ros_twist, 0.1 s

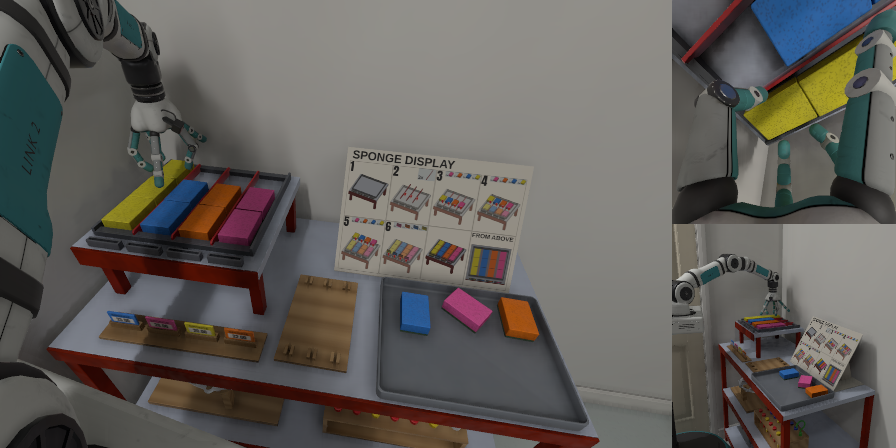R 660 409 209, 0 0 -100, -19 98 0, 71, tips 0 -44 147, 109 -36 133, 25 35 147, -25 35 147, -112 -36 130. Base. Camera 99 -156 596, 76 20 -62, 29 -96 5

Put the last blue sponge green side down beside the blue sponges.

twist: {linear: {x: -0.019, y: -0.138, z: 0.019}, angular: {x: 0.00, y: 0.00, z: 0.00}}
gripper: {position: 0.077}
thumb: {thumb_x: 0.000, thumb_y: -0.030, thumb_z: 0.000}
index: {index_x: 0.000, index_y: 0.000, index_z: 0.000}
middle: {middle_x: 0.020, middle_y: 0.030, middle_z: 0.000}
ring: {ring_x: -0.020, ring_y: 0.030, ring_z: 0.000}
little: {little_x: 0.000, little_y: 0.000, little_z: 0.000}
cmd_vel: {linear: {x: 0.000, y: 0.000}, angular: {z: 0.00}}
